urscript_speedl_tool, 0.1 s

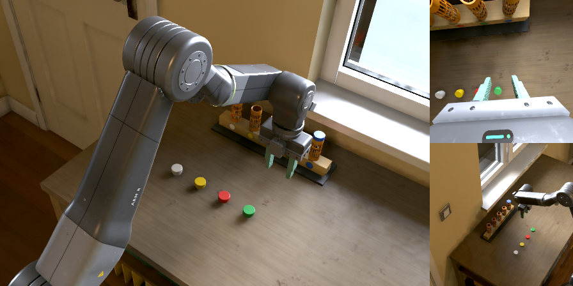R 179 834 766, 0 100 -1, 81 0 -59, 45. Base. Camera 940, 2 70 71, 100 -3 0

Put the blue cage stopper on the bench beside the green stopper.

speedl(in_tool([0.145, 0.041, -0.086, 0.00, 0.00, 0.00]), a=5)
rq_move(150)
set_base([0.000, 0.000, 0.00])
